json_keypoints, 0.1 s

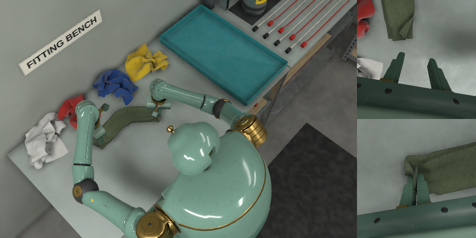R 568 -175 776, 6 6 -100, 69 72 9, 5. L 605 137 915, 0 0 -100, -100 9 0, 45. Base. Camera -127 427 2330, 34 -36 -87, -73 -69 1
{"right": {"points": [560.3, -182.0, 895.1, 559.3, -183.8, 774.4, 576.3, -166.0, 776.6]}, "left": {"points": [605.1, 137.1, 1035.0, 572.7, 139.6, 915.0, 637.4, 133.6, 915.0]}, "base": [0.0, 0.0, 0.000]}

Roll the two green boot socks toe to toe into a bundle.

{"right": {"points": [561.5, -179.1, 901.0, 562.4, -180.8, 780.6, 576.2, -166.3, 782.2]}, "left": {"points": [605.5, 137.0, 1034.8, 573.2, 139.5, 914.8, 637.9, 133.7, 914.8]}, "base": [0.1, 0.0, 0.000]}
